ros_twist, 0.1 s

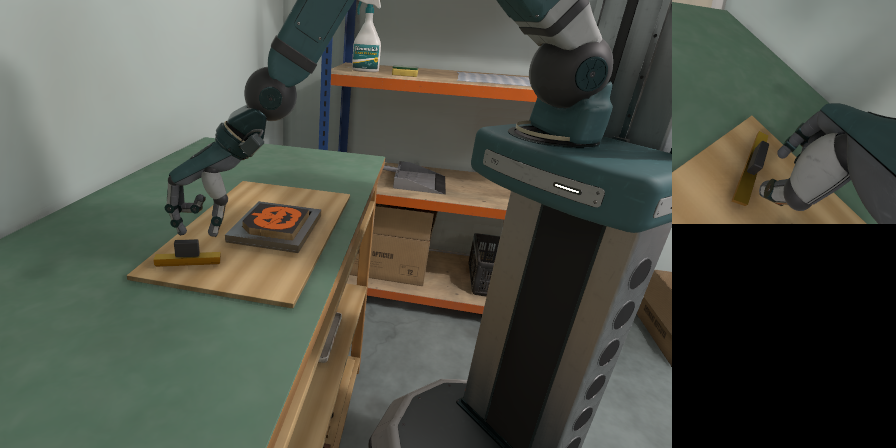R 598 -204 62, 6 12 -99, 84 -55 -1, 20, tips 15 22 124, 15 71 126, 6 44 74. Base. Camera 741 448 378, -47 -77 -42, -86 50 5

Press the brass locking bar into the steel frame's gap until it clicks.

twist: {linear: {x: 0.119, y: 0.045, z: 0.028}, angular: {x: -0.47, y: 0.18, z: 0.83}}
gripper: {position: 0.033}
thumb: {thumb_x: 0.000, thumb_y: 0.000, thumb_z: 0.000}
index: {index_x: 0.000, index_y: 0.000, index_z: 0.000}
middle: {middle_x: 0.000, middle_y: 0.000, middle_z: 0.000}
cmd_vel: {linear: {x: 0.000, y: 0.000}, angular: {z: 0.00}}
